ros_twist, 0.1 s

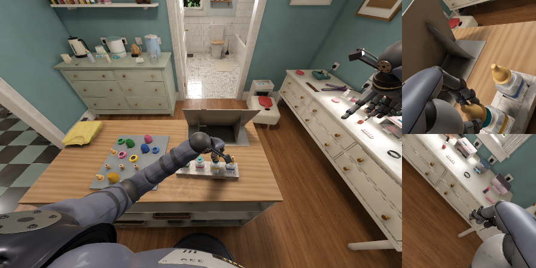R 604 -453 405, 0 0 -100, 43 -90 0, 96, tips 15 -12 123, 21 106 124, 4 106 125, -13 107 122, -28 104 102. L 491 16 158, 0 0 -100, -90 44 0, 18, tips 15 -29 125, 25 -61 126, 7 -62 125, -10 -43 56, -22 -42 51. Base. Camera 128 16 706, 66 14 -74, 20 -98 0

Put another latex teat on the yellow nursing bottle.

right_twist: {linear: {x: 0.000, y: 0.000, z: 0.000}, angular: {x: 0.00, y: 0.00, z: 0.00}}
right_gripper: {position: 0.096}
right_thumb: {thumb_x: 0.000, thumb_y: 0.000, thumb_z: 0.000}
right_index: {index_x: 0.000, index_y: 0.000, index_z: 0.000}
right_middle: {middle_x: 0.000, middle_y: 0.000, middle_z: 0.000}
right_ring: {ring_x: 0.000, ring_y: 0.000, ring_z: 0.000}
right_little: {little_x: 0.000, little_y: 0.000, little_z: 0.000}
left_twist: {linear: {x: -0.001, y: 0.002, z: -0.023}, angular: {x: -0.04, y: 0.02, z: 0.00}}
left_gripper: {position: 0.002}
left_thumb: {thumb_x: 0.000, thumb_y: 0.000, thumb_z: 0.000}
left_index: {index_x: 0.000, index_y: 0.000, index_z: 0.000}
left_middle: {middle_x: 0.000, middle_y: 0.000, middle_z: 0.000}
left_ring: {ring_x: 0.000, ring_y: 0.000, ring_z: 0.000}
left_little: {little_x: 0.000, little_y: 0.000, little_z: 0.000}
cmd_vel: {linear: {x: 0.000, y: 0.000}, angular: {z: 0.00}}
